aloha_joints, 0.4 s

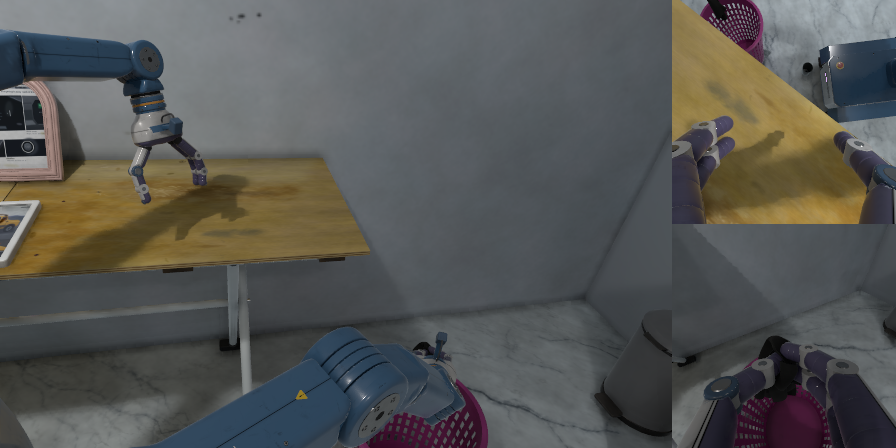R joints 99 19 55 107 -32 -43, 810 -335 574, 82 27 -51, 31 -95 0, 0, tips 0 -7 145, 12 5 146, -12 8 148. L joints 143 6 62 15 -84 -16, 613 199 882, -5 -34 -94, -99 17 0, 100, tips 0 59 145, 12 -58 147, -12 -58 146. Torso joints 437. Camera 89 -451 1316, 75 40 -53, 52 -85 10
[2.494, 0.108, 1.085, 0.257, -1.470, -0.271, 0.79, 0.000, 0.059, 0.145, 0.012, -0.058, 0.147, -0.012, -0.058, 0.146, 1.723, 0.335, 0.964, 1.873, -0.552, -0.758, 0.00, 0.000, -0.007, 0.145, 0.012, 0.005, 0.146, -0.012, 0.008, 0.148, 0.437]

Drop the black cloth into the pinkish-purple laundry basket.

[2.494, 0.108, 1.085, 0.257, -1.469, -0.271, 0.80, 0.000, 0.059, 0.145, 0.012, -0.059, 0.146, -0.012, -0.059, 0.146, 1.724, 0.334, 0.965, 1.875, -0.552, -0.758, 0.38, 0.000, -0.046, 0.148, 0.012, 0.050, 0.148, -0.012, 0.049, 0.149, 0.437]
